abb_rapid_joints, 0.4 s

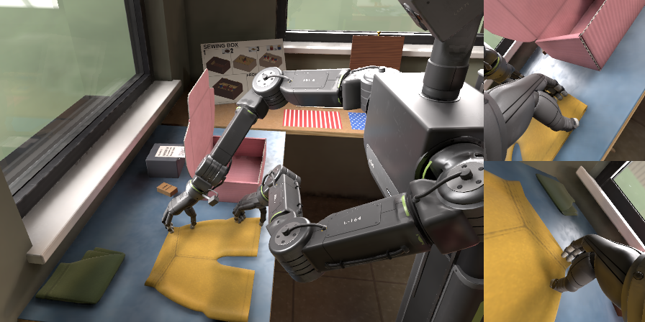R joints 81 41 -119 86 -141 33 -108, 584 -199 14, 0 0 -100, 98 19 0, 46, tips 13 10 104, 17 68 105, 3 68 105, -10 69 102, -23 71 92. L joints 53 -12 -98 80 19 -72 74, 380 -228 13, 0 0 -100, -87 49 0, 46, tips 13 -10 104, 18 -68 105, 3 -69 105, -10 -69 102, -23 -71 92. Torso joints 724. Base. Camera 422 642 753, -1 -85 -52, -100 2 -1
T_ROB_R: MoveAbsJ [80.6,40.6,-118.5,86.4,-140.9,32.8,-107.7], vmax, fine, tool0;
T_ROB_R: g_MoveTo 45.8;
T_ROB_R: Set_thumb [12.6,10.0,104.5];
T_ROB_R: Set_index [17.5,68.3,105.1];
T_ROB_R: Set_middle [3.2,68.5,104.8];
T_ROB_R: Set_ring [-10.4,69.4,102.3];
T_ROB_R: Set_little [-22.9,71.0,91.9];
T_ROB_L: MoveAbsJ [53.1,-11.5,-97.7,79.6,18.7,-71.5,73.9], vmax, fine, tool0;
T_ROB_L: g_MoveTo 46.3;
T_ROB_L: Set_thumb [12.6,-9.7,104.3];
T_ROB_L: Set_index [17.6,-68.4,105.2];
T_ROB_L: Set_middle [3.5,-68.8,104.5];
T_ROB_L: Set_ring [-10.4,-69.4,102.2];
T_ROB_L: Set_little [-22.9,-70.9,91.9];
Set_torso [724.1];
Set_base [0.0,0.0,0.0];

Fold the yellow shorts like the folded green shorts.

T_ROB_R: MoveAbsJ [80.4,41.0,-118.6,87.1,-141.2,33.1,-107.5], vmax, fine, tool0;
T_ROB_R: g_MoveTo 35.7;
T_ROB_R: Set_thumb [12.6,15.0,104.5];
T_ROB_R: Set_index [17.5,63.3,105.1];
T_ROB_R: Set_middle [3.2,63.1,104.8];
T_ROB_R: Set_ring [-10.4,63.4,102.3];
T_ROB_R: Set_little [-22.9,65.9,92.0];
T_ROB_L: MoveAbsJ [53.2,-11.7,-97.6,78.7,18.9,-70.8,73.5], vmax, fine, tool0;
T_ROB_L: g_MoveTo 37.0;
T_ROB_L: Set_thumb [12.6,-14.7,104.3];
T_ROB_L: Set_index [17.6,-63.4,105.1];
T_ROB_L: Set_middle [3.5,-64.8,105.5];
T_ROB_L: Set_ring [-10.4,-63.3,102.2];
T_ROB_L: Set_little [-22.9,-65.8,91.9];
Set_base [0.1,0.2,0.0];
